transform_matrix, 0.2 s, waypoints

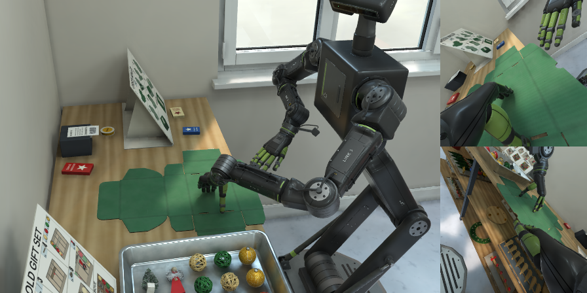R 227 -106 796, 5 3 -100, 85 52 6, 28, tips 56 104 74, 26 141 101, 4 153 102, -17 145 97, -39 121 88. L 478 62 815, 1 -2 -100, -12 99 -2, 96, tips 16 10 123, 21 -106 124, 4 -107 125, -13 -107 122, -28 -104 102. Base. Camera 737 1356 1791, -17 -84 -51, -98 19 2
right matrix: -0.517 0.855 0.054 0.227 0.856 0.516 0.032 -0.106 0.000 0.063 -0.998 0.796; gripper: 0.028; thumb: 0.056 0.104 0.074; index: 0.026 0.141 0.101; middle: 0.004 0.153 0.102; ring: -0.017 0.145 0.097; little: -0.039 0.121 0.088
left matrix: -0.993 -0.120 0.014 0.478 -0.120 0.992 -0.022 0.062 -0.011 -0.023 -1.000 0.815; gripper: 0.096; thumb: 0.016 0.010 0.123; index: 0.021 -0.106 0.124; middle: 0.004 -0.107 0.125; ring: -0.013 -0.107 0.122; little: -0.028 -0.104 0.102
base: 0.000 0.000 0.000

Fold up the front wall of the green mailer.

right matrix: -0.516 0.855 0.054 0.218 0.856 0.515 0.032 -0.104 0.000 0.063 -0.998 0.780; gripper: 0.029; index: 0.027 0.143 0.097; ring: -0.017 0.144 0.098; little: -0.040 0.122 0.085
left matrix: -0.993 -0.120 0.005 0.477 -0.120 0.993 -0.003 0.065 -0.004 -0.004 -1.000 0.809; gripper: 0.086; thumb: 0.016 0.007 0.124; middle: 0.005 -0.099 0.127
